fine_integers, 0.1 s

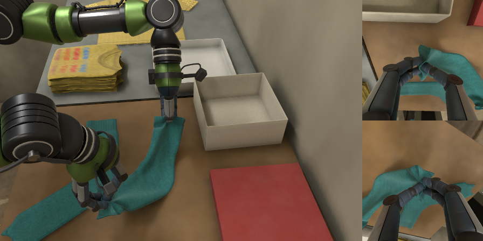R 419 -140 93, 0 0 -100, -87 -49 0, 0, tips 0 -6 143, 12 7 145, -12 7 145. L 562 75 94, -1 0 -100, -5 -100 0, 0, tips 0 7 143, 12 -8 145, -12 -7 145. Base. Camera 527 -525 636, 8 73 -68, 99 -11 -1
41914,-14020,9338,27125,-15798,-45,0,0,-648,14303,1152,653,14515,-1151,655,14516,56197,7491,9383,31387,-843,-97,0,0,681,14258,1151,-777,14490,-1151,-743,14460,0,0,0

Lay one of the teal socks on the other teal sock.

40041,-13755,9332,27250,-15620,8,0,0,19,13968,1152,-32,14208,-1152,-30,14220,53991,7945,9462,31394,-637,-49,0,0,11,13959,1152,-227,14283,-1151,-186,14247,10,2,-1
